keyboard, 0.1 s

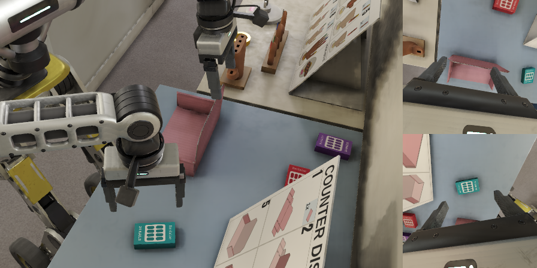R -78 615 416, -1 100 0, -99 -1 -10, 100. L 62 575 701, 17 98 -6, -31 0 -95, 96. Base. Camera 753, 2 73 68, 100 -3 0

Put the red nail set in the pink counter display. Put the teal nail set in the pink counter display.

R> f4 L> d9 s6 l1 z6
